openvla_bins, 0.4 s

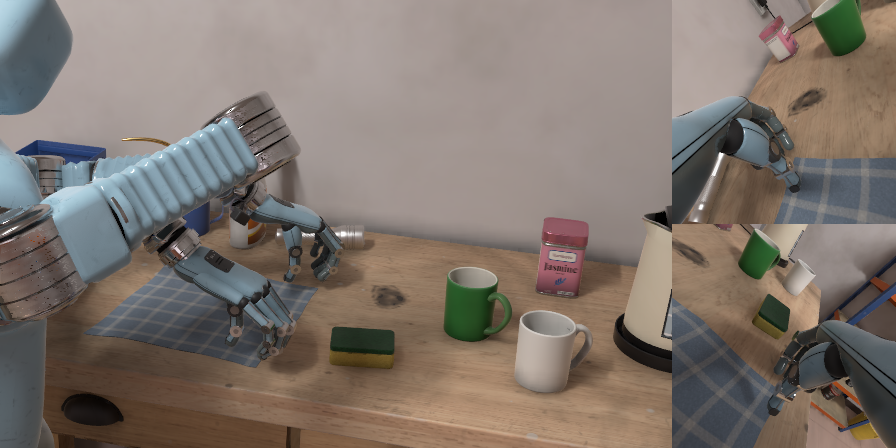R -127 170 1475, -9 92 39, 97 17 -16, 37, tips 16 63 127, 25 116 128, 6 116 127, -11 117 122, -27 120 106. L -52 81 1697, -9 93 36, -92 6 -39, 38, tips 16 -62 127, 25 -117 127, 6 -116 127, -11 -118 122, -27 -120 106. Camera 1643, 5 -92 -38

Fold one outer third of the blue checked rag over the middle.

127 141 134 128 128 128 87 128 128 128 128 128 128 128 128 128 128 128 128 128 128 128 127 142 133 128 128 128 91 128 128 128 128 128 128 128 128 128 128 128 128 128 128 128
